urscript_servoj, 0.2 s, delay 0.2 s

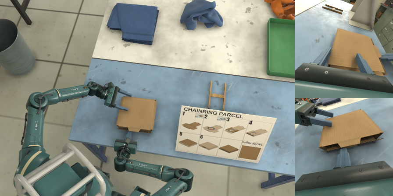R joints 50 24 -100 119 -14 -84 -89, 406 6 19, 83 22 -51, 25 -97 -1, 0. L joints 84 34 -122 70 6 39 -109, 562 84 46, 16 -87 -46, -98 -20 5, 78. Torso joints 374. Base. Camera 88 -315 1455, 35 20 -92, 39 -92 -5
servoj([0.8689, 0.4158, -1.7485, 2.0705, -0.2485, -1.4649, -1.5508]) # right
rq_move(255) # right
servoj([1.4663, 0.5978, -2.1304, 1.2189, 0.1113, 0.6834, -1.9067]) # left
rq_move(75) # left
set_torso([0.374])
set_base([0.000, 0.000, 0.0000])

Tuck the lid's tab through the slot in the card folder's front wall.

servoj([0.8517, 0.4251, -1.7739, 2.1258, -0.3173, -1.5177, -1.5430]) # right
servoj([1.4677, 0.5951, -2.1329, 1.2176, 0.1067, 0.6824, -1.9064]) # left
set_base([0.000, 0.000, 0.0001])
